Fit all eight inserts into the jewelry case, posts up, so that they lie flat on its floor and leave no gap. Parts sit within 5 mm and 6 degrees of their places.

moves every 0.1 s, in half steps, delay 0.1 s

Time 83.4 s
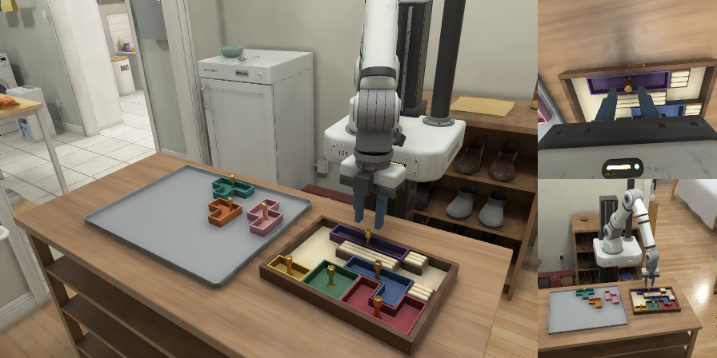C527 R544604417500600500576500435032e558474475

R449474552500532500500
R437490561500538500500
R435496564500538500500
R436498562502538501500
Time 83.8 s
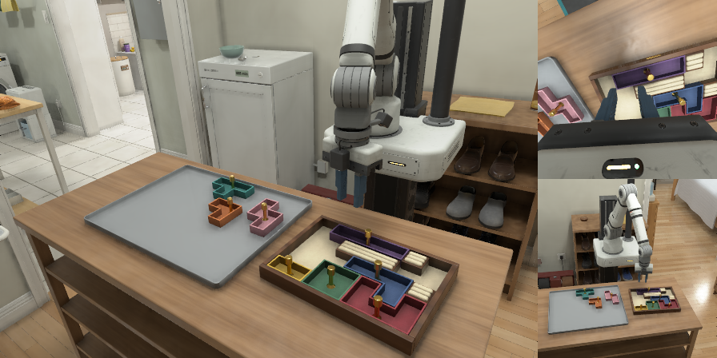C527 R534598427500600499561499421032e555469485

R435500561502536501500
R435500561500536500500
R436502562500538500500
R436500562502538501500
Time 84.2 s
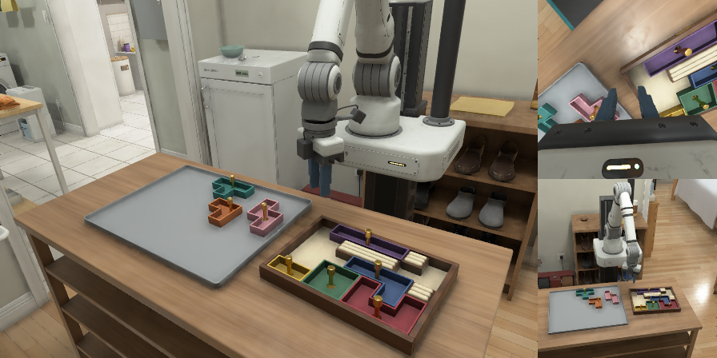C527 R520598440500600499537499407032e550467491

R438498563502536501500
R437498565502536501500
R435500564500538500500
R435500561500538500500
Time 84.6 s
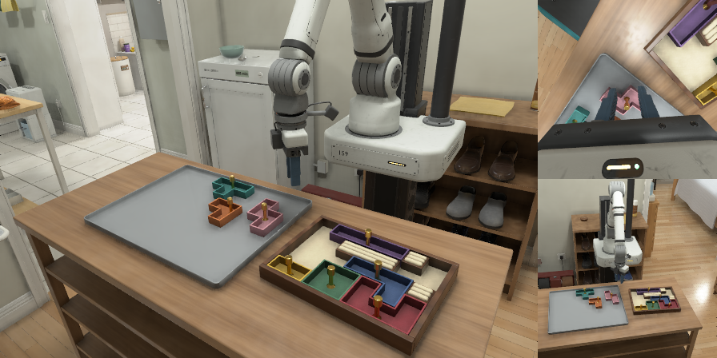C527 R505597455500600499507499400032e543466499

R435500561502536501500
R435500564502536501500
R436500562502538501500
R436500562502538501500
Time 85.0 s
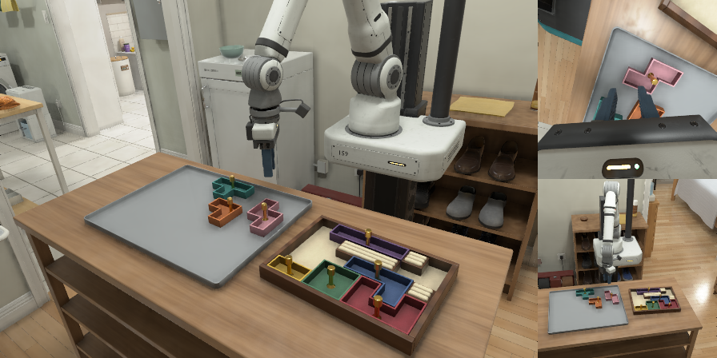C527 R492598468501600499480499402032e537467504

R436500562502536501500
R436500562500536500500
R437500561500536500500
R443508557502530501500
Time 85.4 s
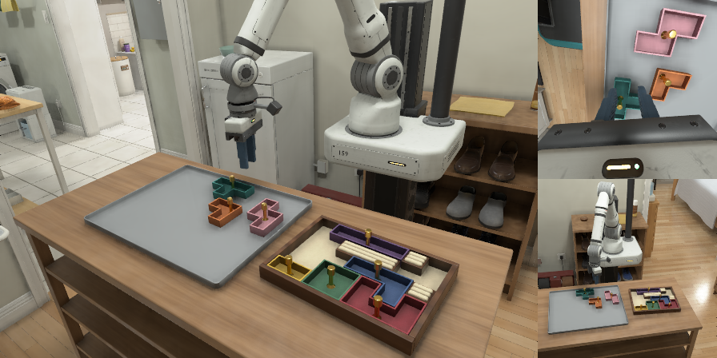C527 R480598479500600499457500410032e532468508

R450516550502524501500
R465528534
R480536517
R492536507502500501500
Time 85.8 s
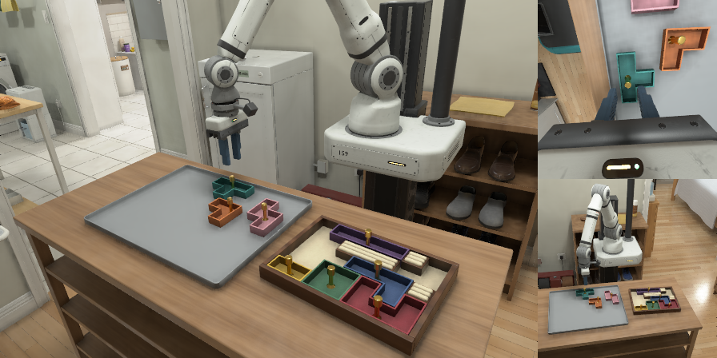C527 R469602490500600499442500418032e523472511

R499526502
R500514500
hold
hold
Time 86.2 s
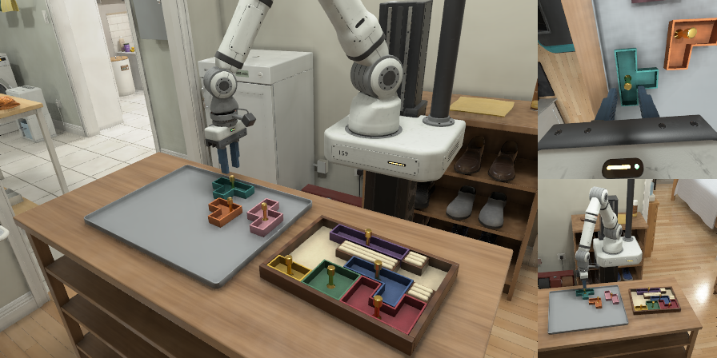C527 R468607490500600500442500419032e520474510

hold
R501510498
R502520497499502502500
R502528497
R503528500
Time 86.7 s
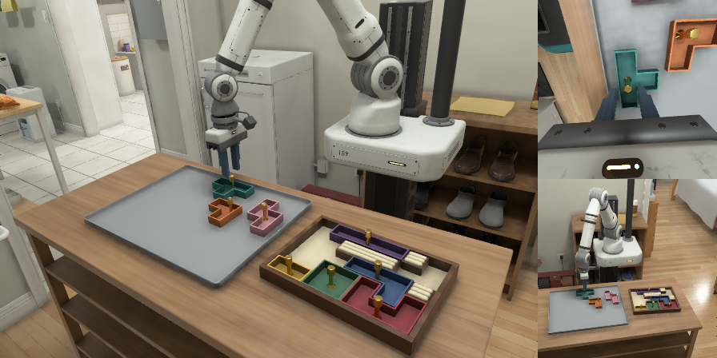C527 R468609490500600500442500419032e519475509

R503528500
R500524500
R500514500
hold
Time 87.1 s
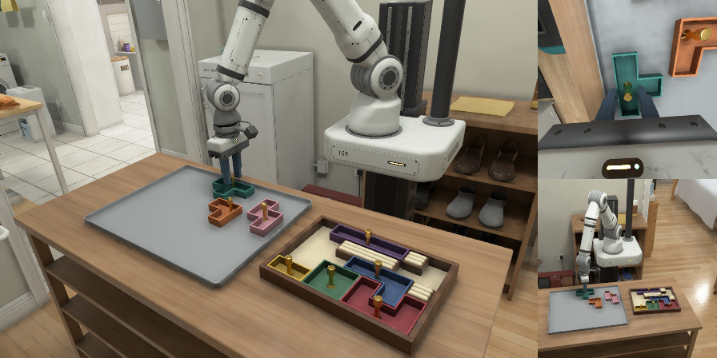C527 R469615490499600500441499419032e515478508

hold
hold
R498500499500500500474
hold
R500500500
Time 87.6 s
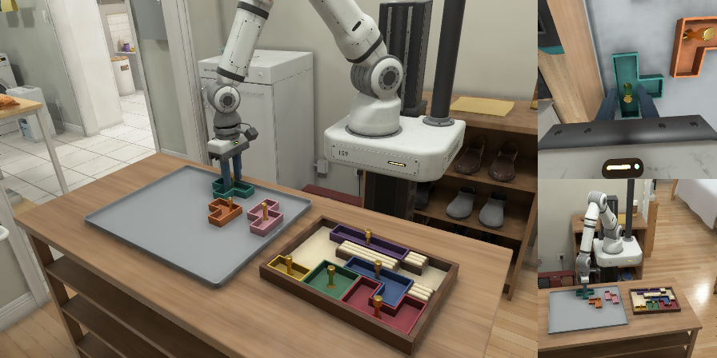C527 R469615490499600500441499419032e515478507

hold
hold
hold
hold
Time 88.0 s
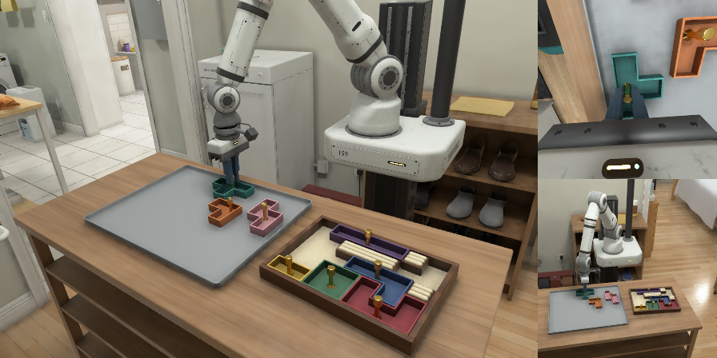C527 R469615490499600500441499419012e515478507

hold
R500492500
R500486500
R500478500
R502472501
R500464500
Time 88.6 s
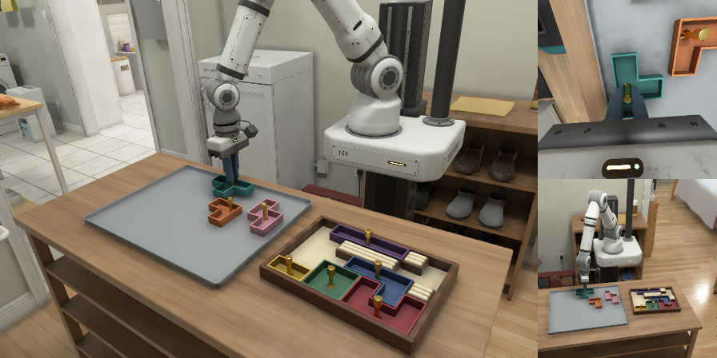C527 R469613490499600500441499419012e517476508

R501458498
R504450495500496500500
R509446492500488500500
R520456477500478500500
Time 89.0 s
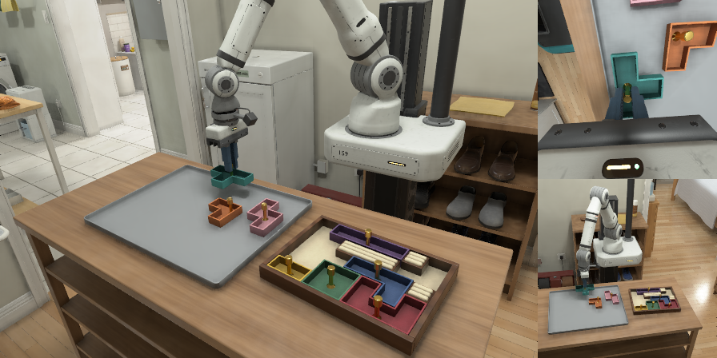C527 R469603489499600500443499418012e525471511

R529470464498470499500
R535486453498464499500
R535494449500464500500
R537498450500464500500
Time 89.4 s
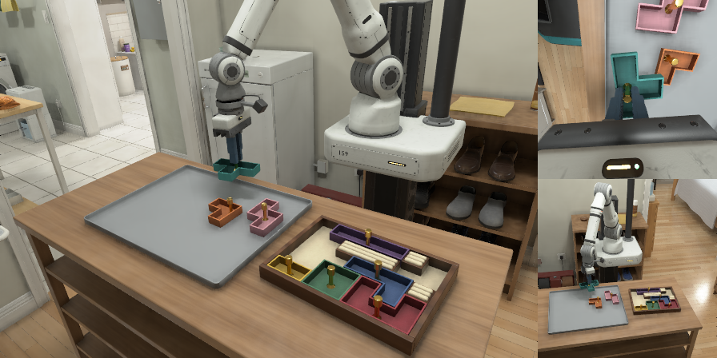C527 R474597483499600499460499408012e530469509

R537500450500464500500
R537500450500464500500
R537498447500464500500
R537498447498464499500
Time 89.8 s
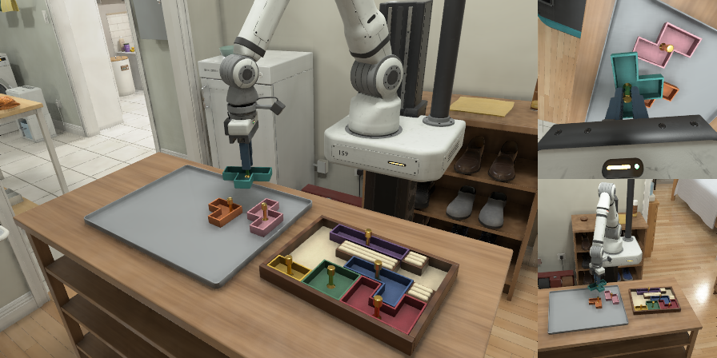C527 R483597471499600500489499401012e534468504

R537498450498464499500
R537498450500464500500
R538498449500464500500
R538498449498466499500
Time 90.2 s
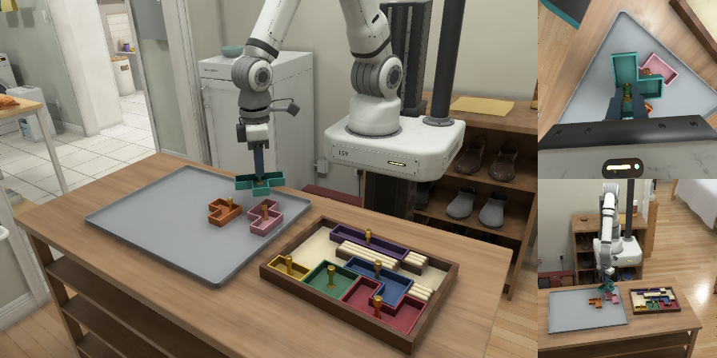C527 R491597460500600499515500401012e538468499

R537500450498466499500
R537500450500464500500
R539500451500464500500
R539498451500464500500
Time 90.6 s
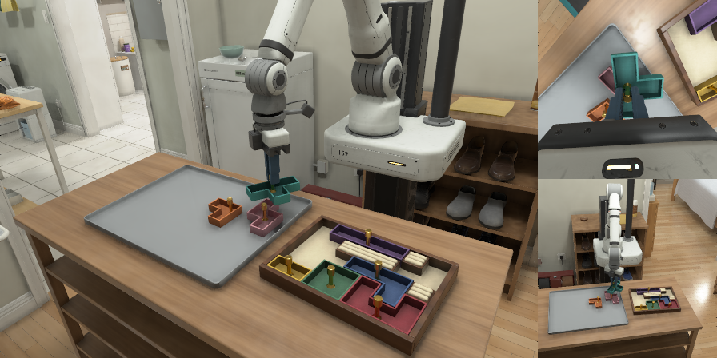C527 R498597451500600499537499407012e540468495

R537500450498464499500
R538500449498464499500
R538500449500464500500
R537498450500464500500
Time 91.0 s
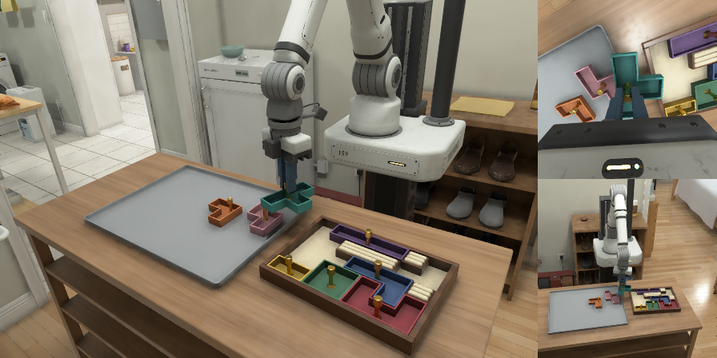C527 R506597440500600499560499420012e543469490

R537500450500468500500
R536506452500480500500
R533514455
R524524468498498499500
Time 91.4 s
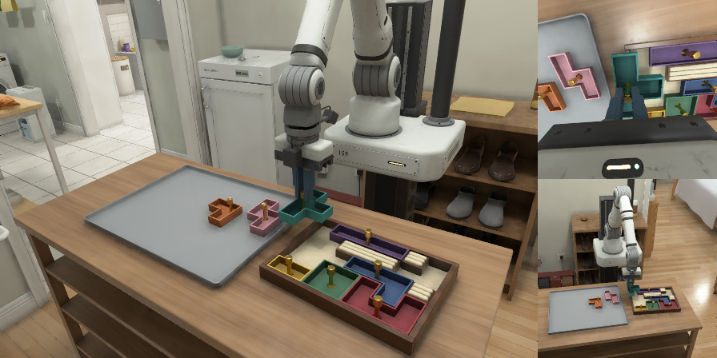C527 R514598430500600500576500435012e546471485

R514534481
R506534492
R502530497
R500522500
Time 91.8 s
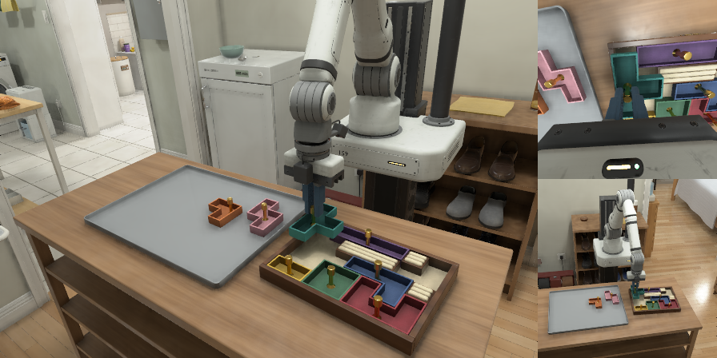C527 R518604425501600499577499436012e546475479

R499518502
hold
R500502500
hold
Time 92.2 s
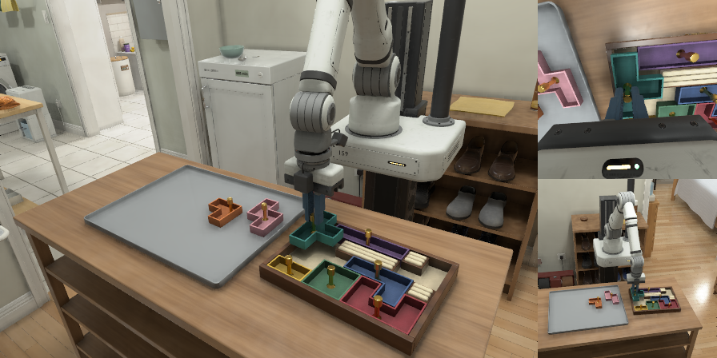C527 R517608425501600499577499436012e544477477

hold
R502500501
R503500502
R503500502
R503500502
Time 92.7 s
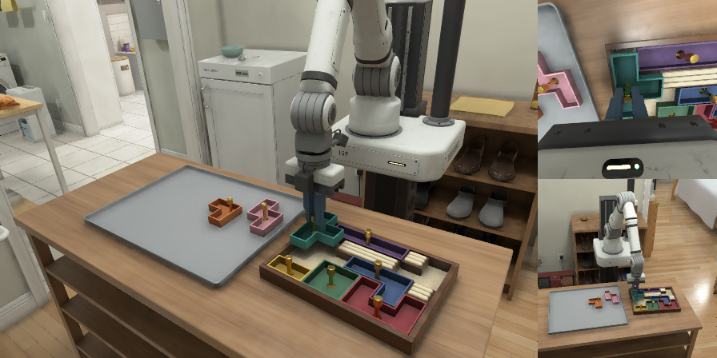C527 R518608425501600499577499436012e545477477

hold
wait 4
R499500502
hold
R499502502
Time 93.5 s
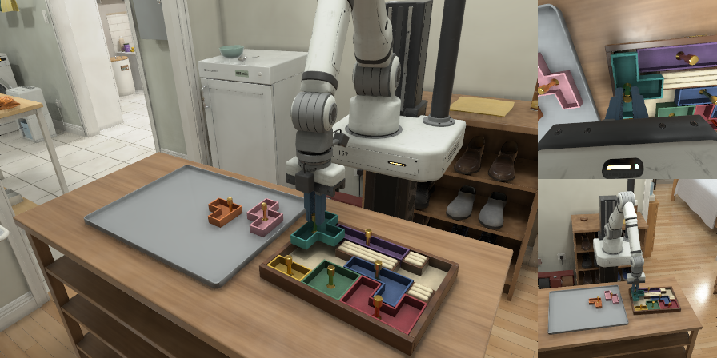C527 R518608425501600499577499436012e545476477

R502502501
R502502501
R500502500
R500504500
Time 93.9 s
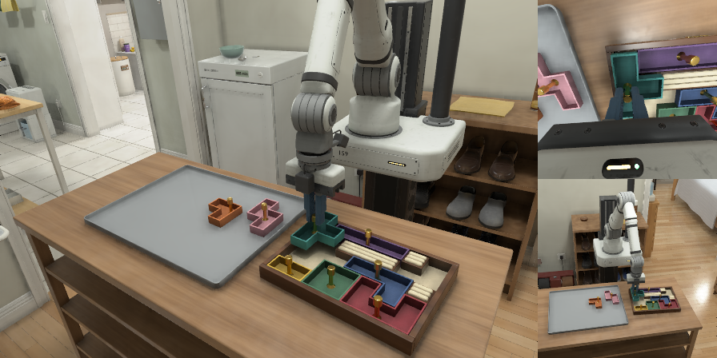C527 R518609425501600499577499436012e544477476

R500504500
R500506500
R500506500
R500508500
